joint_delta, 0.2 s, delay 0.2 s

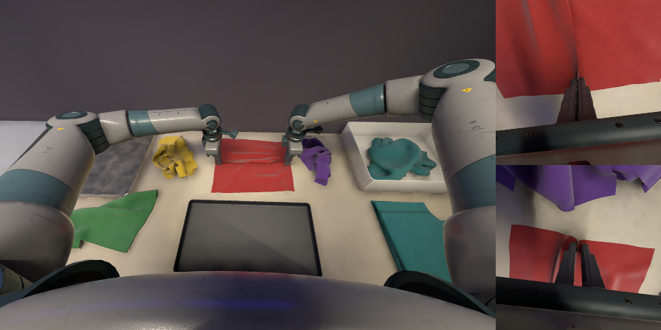R joints 90 27 -124 94 -92 56 -23, 606 -163 14, 0 0 -100, -100 0 0, 11. L joints 71 31 -93 95 72 -78 -24, 598 149 13, 1 0 -100, -100 0 -1, 2. Torso joints 765. Base. Camera 127 3 678, 57 2 -82, 3 -100 0

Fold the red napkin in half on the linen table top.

R518507505519507514505494 L515506508518514482506498 B500500500
